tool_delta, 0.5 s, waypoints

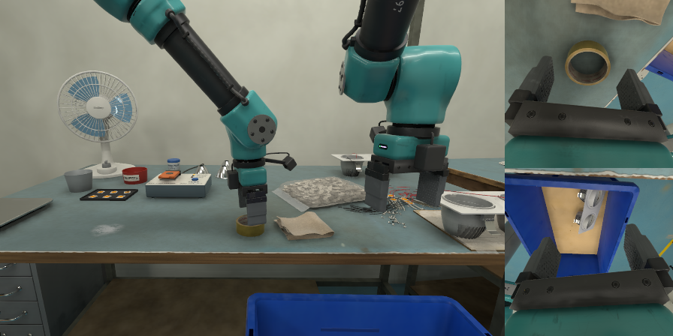R 246 146 403, 1 100 0, 97 0 22, 90. L 0 227 548, 6 100 1, 22 0 -98, 90. Camera 277, 0 23 97, 100 -1 0

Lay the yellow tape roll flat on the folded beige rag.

L495500531500500500500
